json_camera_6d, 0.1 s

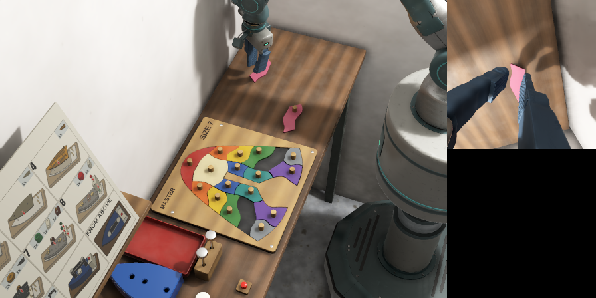R 87 -253 1834, 1 59 81, -53 -68 50, 22. Camera 1336, -5 -63 -78
{"arm": {"position": [0.087, -0.253, 1.834], "rotation": [-0.845, 0.440, -0.304, -0.535, -0.679, 0.503], "gripper": 0.022}}

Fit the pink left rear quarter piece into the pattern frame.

{"arm": {"position": [0.102, -0.281, 1.858], "rotation": [-0.876, 0.400, -0.270, -0.482, -0.704, 0.522], "gripper": 0.022}}
